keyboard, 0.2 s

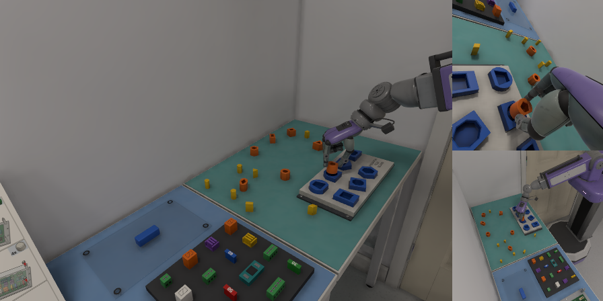R 296 464 743, -3 100 1, -100 -3 8, 7, tips 16 29 122, 16 70 123, 7 32 71, -8 29 65, -17 31 57. Base. Camera 1272, -3 47 88, 100 6 0

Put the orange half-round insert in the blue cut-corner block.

> d1 f2 i1 q1 x7
